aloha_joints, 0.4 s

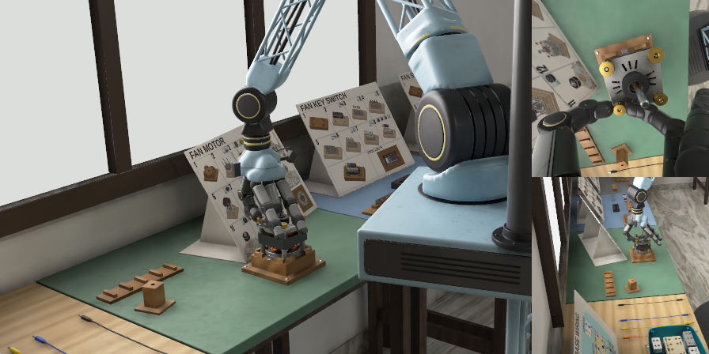R joints 48 40 27 119 -36 30 -140, 566 -245 919, 0 0 -100, -83 56 0, 17, tips 0 -23 158, 30 122 160, 0 18 160, -30 124 157. Torso joints 580. Base. Camera -184 1257 1524, 42 -86 -29, -90 -42 -6
[0.840, 0.693, 0.474, 2.076, -0.630, 0.517, -2.452, 0.11, 0.000, -0.023, 0.158, 0.030, 0.122, 0.160, 0.000, 0.018, 0.160, -0.030, 0.124, 0.157, 0.580, 0.000, 0.000, 0.000]

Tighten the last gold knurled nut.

[0.812, 0.685, 0.439, 2.076, -0.591, 0.504, -2.345, 0.00, 0.000, -0.016, 0.155, 0.030, 0.111, 0.167, 0.000, 0.009, 0.155, -0.030, 0.111, 0.167, 0.580, 0.000, 0.000, 0.000]
